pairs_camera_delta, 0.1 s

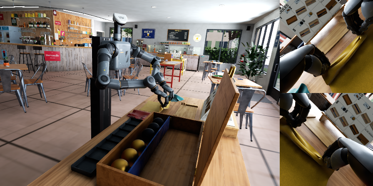R 178 97 1391, 2 97 23, 98 3 -19, 0, tips 17 51 118, 24 55 124, 6 56 124, -13 52 121. L 244 59 1542, 1 97 23, -82 -13 56, 0, tips 16 -53 118, 24 -55 123, 6 -56 123, -13 -53 121. Base. Camera 495, 6 -96 -26

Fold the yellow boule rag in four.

R: position x=-10 y=-10 z=+2 rotation rx=-0.8 ry=+0.6 rz=-2.3 thumb thumb_x=+4 thumb_y=+19 thumb_z=-11 index index_x=-1 index_y=-17 index_z=-8 middle middle_x=+0 middle_y=-9 middle_z=-4 ring ring_x=+0 ring_y=+1 ring_z=+0 | L: position x=-10 y=-11 z=+1 rotation rx=-0.8 ry=+0.6 rz=-2.3 thumb thumb_x=+5 thumb_y=-19 thumb_z=-11 index index_x=-1 index_y=+17 index_z=-8 middle middle_x=+0 middle_y=+8 middle_z=-3 ring ring_x=+0 ring_y=-1 ring_z=+0 | base forward=+0 left=+0 turn_left=+0.0
